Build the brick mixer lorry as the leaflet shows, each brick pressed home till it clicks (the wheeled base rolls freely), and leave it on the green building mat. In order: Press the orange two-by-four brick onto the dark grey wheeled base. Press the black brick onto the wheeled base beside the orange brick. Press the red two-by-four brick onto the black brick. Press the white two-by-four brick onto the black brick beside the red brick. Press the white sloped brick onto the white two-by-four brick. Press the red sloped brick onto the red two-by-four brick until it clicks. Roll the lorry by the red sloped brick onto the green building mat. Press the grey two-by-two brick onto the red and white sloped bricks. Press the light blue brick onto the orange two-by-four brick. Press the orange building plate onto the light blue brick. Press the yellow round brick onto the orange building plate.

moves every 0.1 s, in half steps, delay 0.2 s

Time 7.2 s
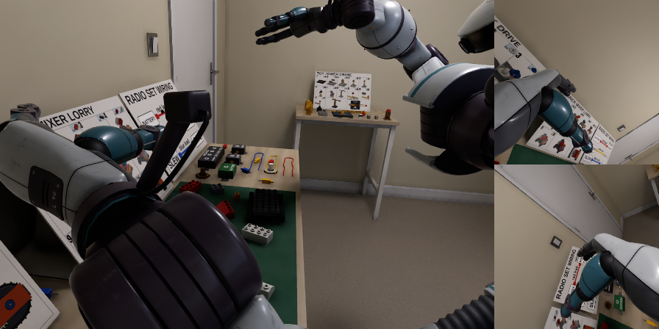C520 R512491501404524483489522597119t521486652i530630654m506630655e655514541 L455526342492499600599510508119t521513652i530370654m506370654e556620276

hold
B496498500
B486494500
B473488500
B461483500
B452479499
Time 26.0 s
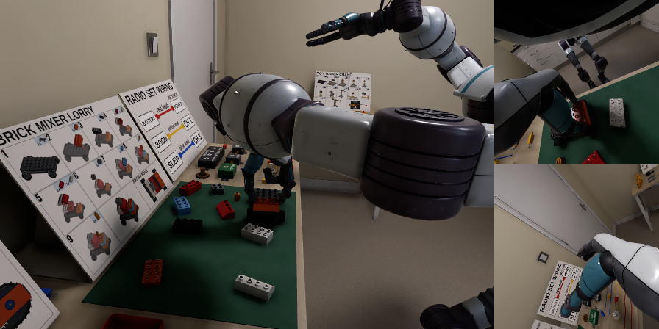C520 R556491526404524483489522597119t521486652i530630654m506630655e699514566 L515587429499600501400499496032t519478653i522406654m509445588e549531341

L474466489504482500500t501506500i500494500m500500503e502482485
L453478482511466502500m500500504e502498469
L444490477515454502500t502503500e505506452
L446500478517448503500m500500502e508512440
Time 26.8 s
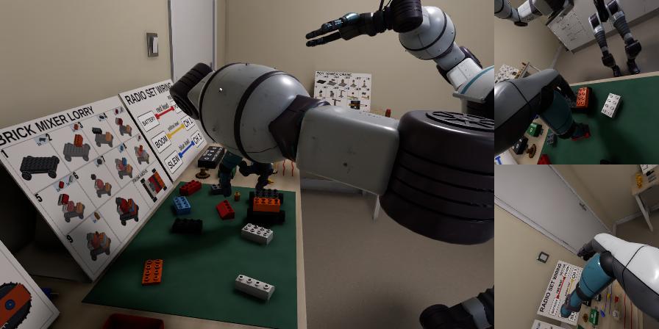C520 R556491526404524483489522597119t521486652i530630654m506630655e699514566 L495580423489598514419499441041t522485653i522400654m509446592e551531325

L449502480515444514500
L448498481514444515500
L448500481511446516500e525494438
L449500484510446518500e521484448
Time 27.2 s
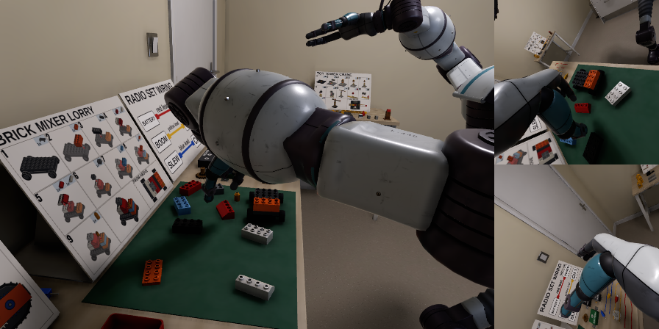C520 R556491526404524483489522597119t521486652i530630654m506630655e699514566 L485580419476596515446499416041t522485653i522400654m509446592e555532310

L453502486508448518500e518480457
L456512488506452517500e516474468
L460524488505462515500e512480479
L470534492503474511500e506494490
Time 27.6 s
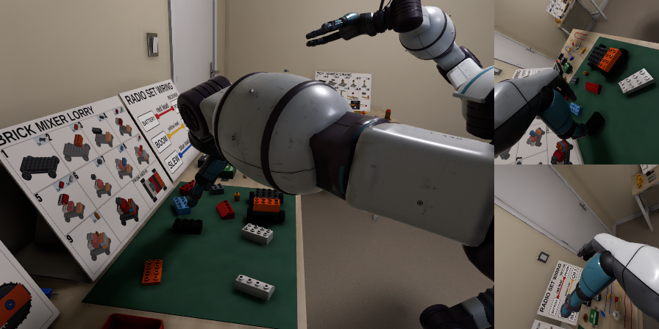C520 R556491526404524483489522597119t521486652i530630654m506630655e699514566 L473582415461592506483499401041t522485653i522400654m509446592e559527302

L486544496501486505500
L496538500
L498522499
L500508500
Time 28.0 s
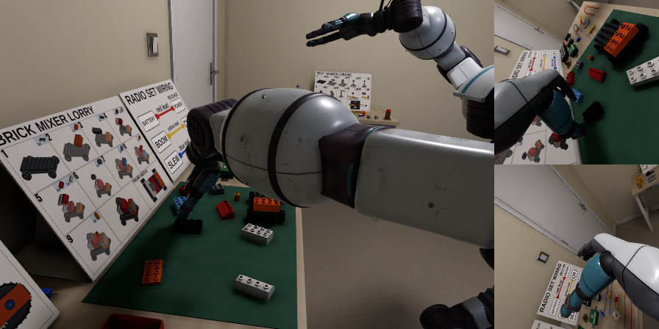C520 R556491526404524484489522597119t521486652i530630654m506630655e699514566 L469590414456590502495500400041t522485653i522400654m509446592e559528301

hold
hold
L500502500
hold
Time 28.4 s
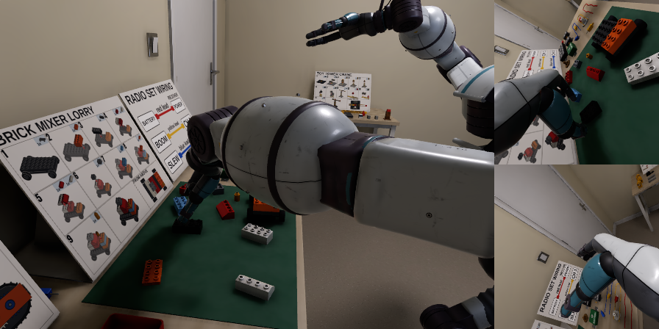C520 R556491526404524484489522597119t521486652i530630654m506630655e699514566 L469590414456590502495500400041t522485653i522400654m509446592e559528301

hold
hold
L500514500499500502500t500496500i500503500
L501528498t500495500i500505500
L501534498t500495500
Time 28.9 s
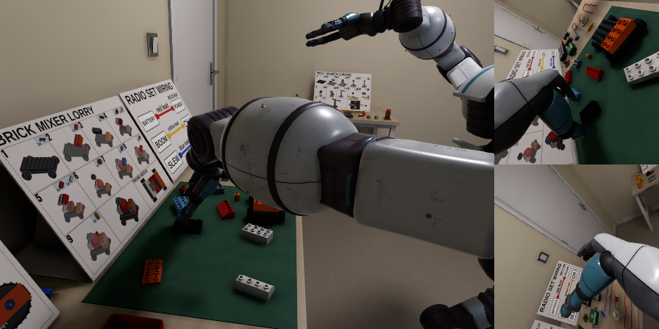C520 R556491526404524484489522597119t521486652i530630654m506630655e699514566 L469591414455589502495500400040t522484653i522401654m509446592e559529301

L498530499t500496500i500504500e499508502
L498522499t500496500i500504500
L500512500i500504500
L500508500t500497500i500504500
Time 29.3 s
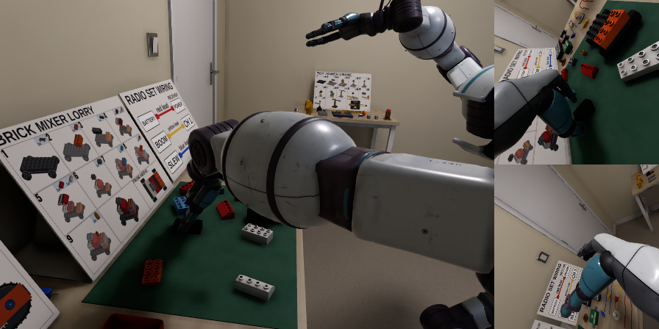C520 R556491526404524484489522597119t521486652i530630654m506630655e699514566 L469598414455589502495500400031t521478653i522407654m509446592e559531301

Lt500496500i501504500
L500500500i500504500
Lt500496500i500504500
Lt500496500i500504500
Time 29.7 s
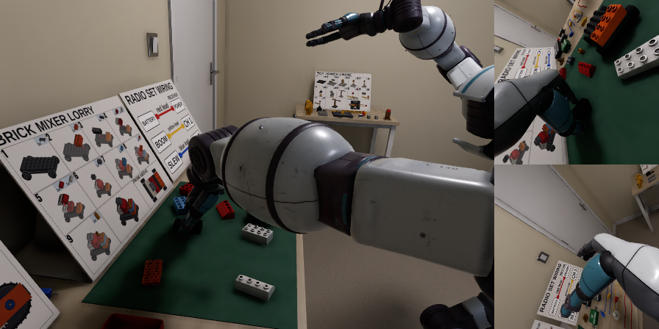C520 R556491526404524484489522597119t521486652i530630654m506630655e699514566 L469599414455589502495500400025t521474653i522412654m509446592e559532301

Lt500496500i501504500
Lt500496500i501504500
Lt500496500i501504500
Lt500496500i500503500
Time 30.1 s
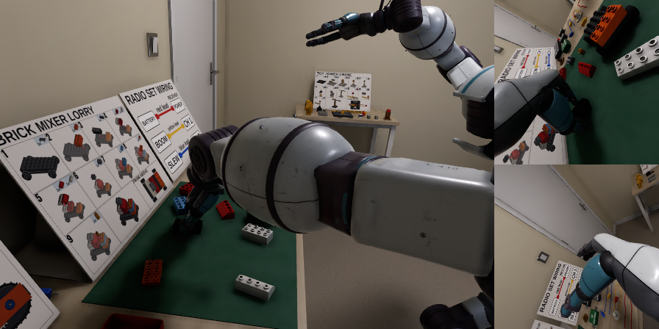C520 R556491526404524484489522597119t521486652i530630654m506630655e699514566 L469599414455589502495500400019t522470653i523416654m509446592e559532301

Lt500496500i500504500
Lt500492498i500507498m500500499
Lt502480494i503519494m500500496
Lt503469489i505529489
Li505529489m500500496
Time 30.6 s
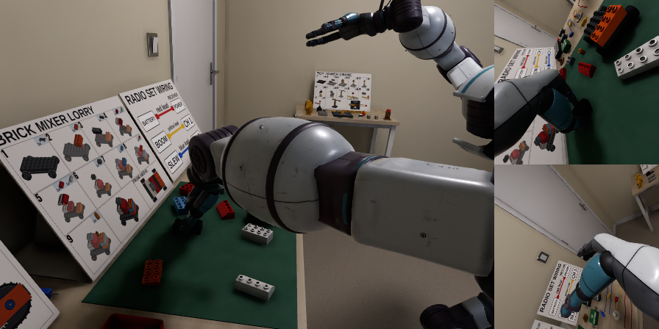C520 R556491526404524484489522597119t521486652i530630654m506630655e699514566 L469599414455589502495500400013t522466653i523419654m509446591e559532301

Lt503470490i505530489m500500496
Lm500500496
Lm500500496
L500498500
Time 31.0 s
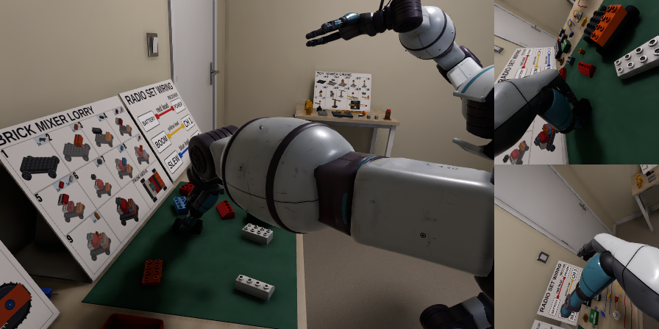C520 R556491526404524484489522597119t521486652i530630654m506630655e699514566 L469599414455589502495500400012t521465653i523420654m509445586e559532301

L500492500m500500496
L500480500
L503464502500494500500m500499497
L511448509500482500500e505440499
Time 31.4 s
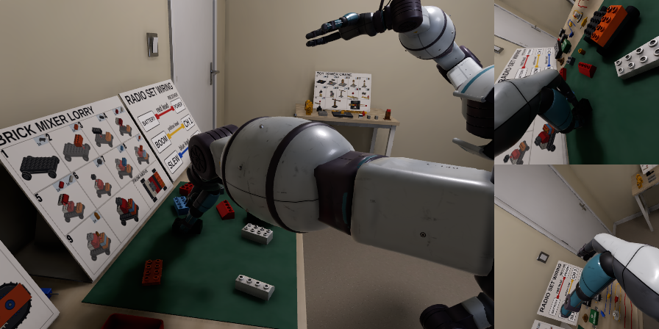C520 R556491526404524484489522597119t521486652i530630654m506630655e699514566 L469597414455589502495500400012t521465653i523420654m509445581e559531301

L520440517500472500500
L529448522500464500500
L535460527500458500500e504444514
Re497504501 L544470532498454499500e494484518
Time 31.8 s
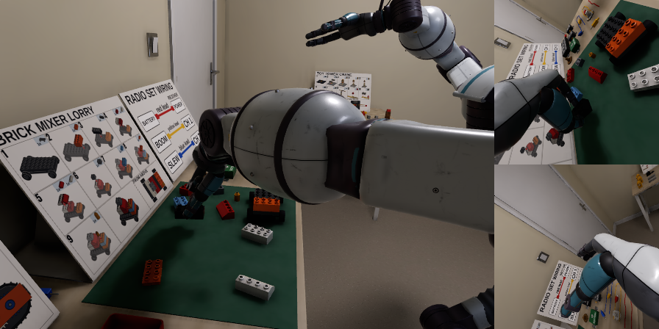C520 R556491526404524484489522597119t521486652i530630654m506630655e699514566 L473585416456589493515500401012t521465653i523420654m509444579e560516302

L549478538500450500500e489498526
L552482542500448500500
L555488544499448502500
L555492544499446502500
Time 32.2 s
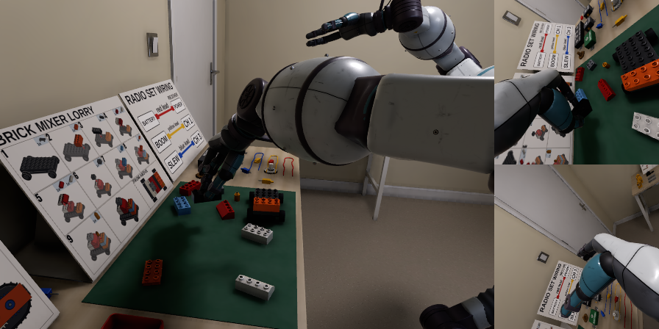C520 R556491526404524484489522597119t521486652i530630654m506630655e699515566 L483580423462590478549499413012t521465653i523420654m509444579e559512308

L555498544499446502500
L554500543498448499500e482476587
L556502542498448499500e483478597
L556502542497446501500e486484596
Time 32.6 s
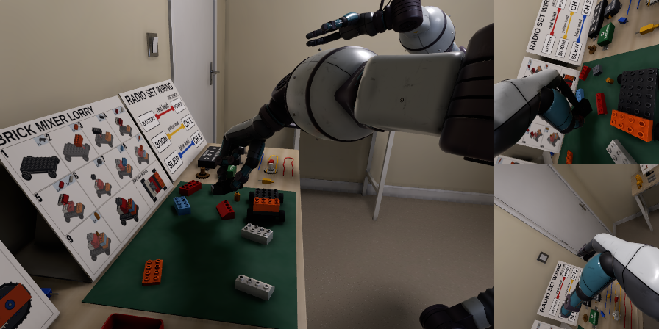C520 R556491526404524484489522597119t521486652i530630654m506630655e699515566 L494579431471590466576500435012t521465653i523420654m509444579e555508323

L556502542497446501500e488490600
L553504540497450498500e491496599
L548508537497456498500e493504587
L542522531498466499500e490530568
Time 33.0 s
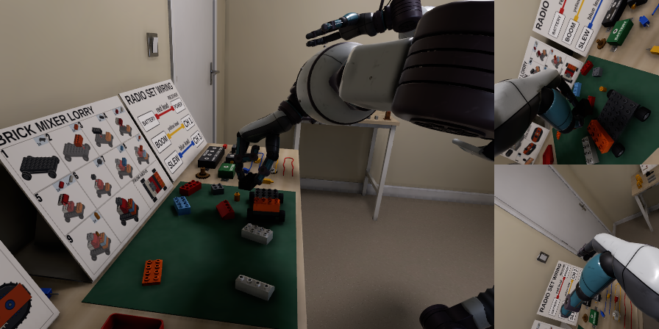C520 R556491526404524484489522597119t521486652i530630654m506630655e699515566 L507579439486590458595500470012t521465653i523420654m509444579e553506343

L532534524498476499500e487558546
L521538512498486499500e488560528
L507532504e492546509
L502520501498500499500e495536501
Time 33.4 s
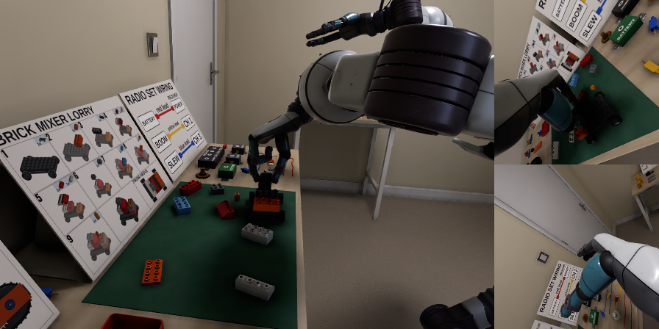C520 R556491526404524484489522597119t521486652i530630654m506630655e699514566 L516585445497589455600500493012t521465653i523420654m509444579e551515353

L503510499e496532500
hold
hold
hold
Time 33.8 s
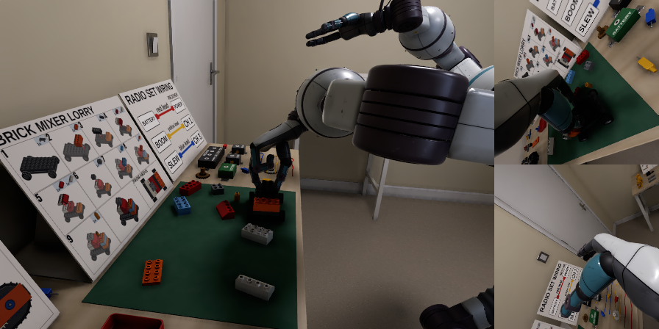C520 R556491526404524484489522597119t521486652i530630654m506630655e699514566 L516587445498589455600499493012t521465653i523420654m509444579e550521353

L500504500501500503500
L499506502500498507500
L500506500500496507500
L500506500500498507500
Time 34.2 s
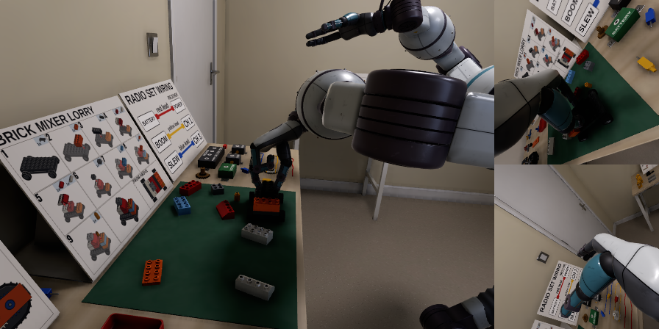C520 R556491526404524483489522597119t521486652i530630654m506630655e699514566 L516588445496589455600502494012t521465653i523420654m509444579e550522354

L500506500
L500506500
L500506500
L500506500
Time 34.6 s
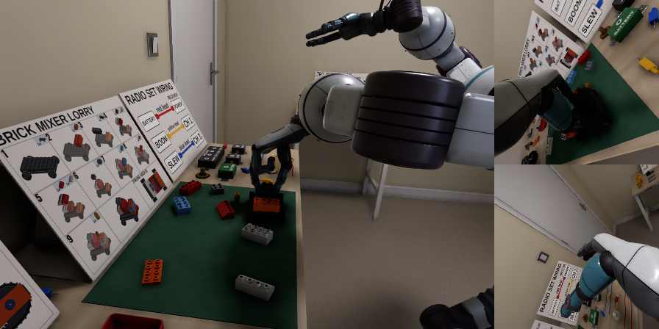C520 R556491526404524484489522597119t521486652i530630654m506630655e699514566 L516589445493589455600505495012t521465653i523420654m509444579e550522354

hold
hold
hold
L500508500
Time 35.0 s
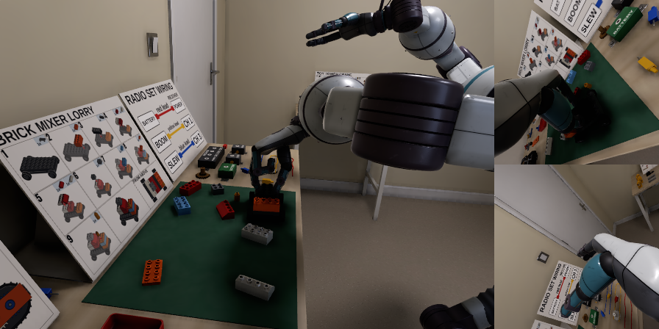C520 R556491526404524484489522597119t521486652i530630654m506630655e699514566 L516590445493589455600505495012t521465653i523420654m509444579e550523354

L500514500
L498518499500500500500
L499522497
L499528497
L499532497e497532494
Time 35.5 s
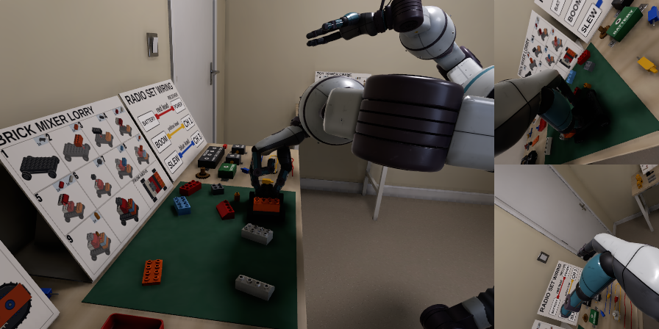C520 R557491526404524484489522597119t521486652i530630654m506630655e699514566 L516590445493589455600506495012t520464652i523419654m509444579e549523354

L499530497e497542498
L498534496e497544494
L498534496
hold
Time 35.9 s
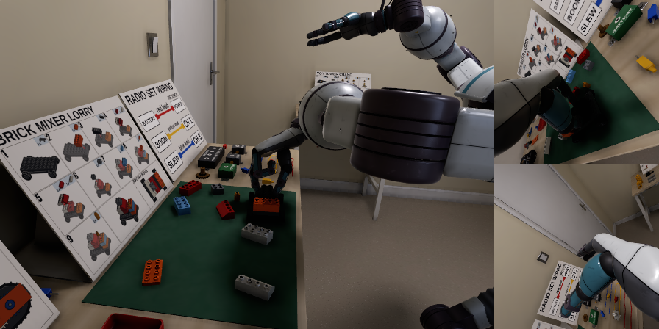C520 R557491526404524484489522597119t521486652i530630654m506630655e699514566 L516592445493589455600505496011t516463652i523418655m509444579e549529354

hold
hold
L497524498500502500500t504485496i502516495
L498514499500500500500t501500500i500501500
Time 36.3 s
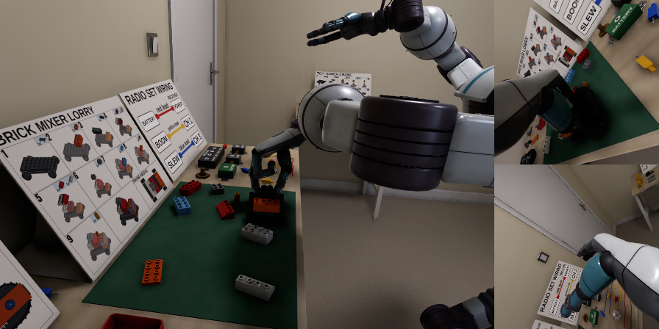C520 R557491526404524484489522597119t521486652i530630654m506630655e699515566 L516592445494589455600505496011t516463652i523418655m509444579e549529354

L498508499t500501500i500499500
L500502500
L501498498t501500500i500499500
Lt501500500i500499500
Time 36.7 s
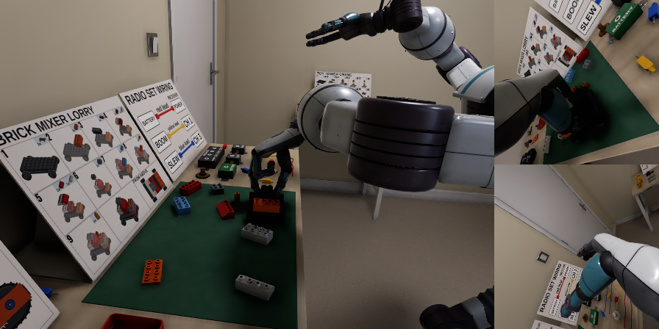C520 R556491526404524483489522597119t521486652i530630654m506630655e699515566 L516592445494589455600505496015t515466652i523417655m509444579e549529354

Lt501505500i500496500m500500501
Lt503510501i499491500m500501506
L500496500t504513501i499489500m500500507
L500492500t503512501i499489500m500500507
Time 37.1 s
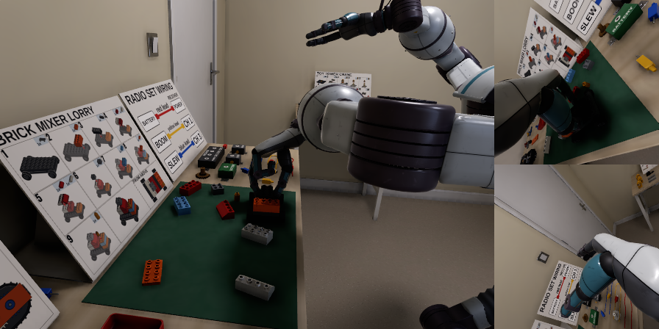C520 R556491526404524484489522597119t521486652i530630654m506630655e699515566 L516591445494589455600505496025t518473653i522409655m509445583e549529354

L500476500t502511500i499490500m500500507
L496462502500504500500t501510500i499490500m500501506
L482456508500520500500t501511500i500490500e503464483
L466460515500534500500t501511500i501490500
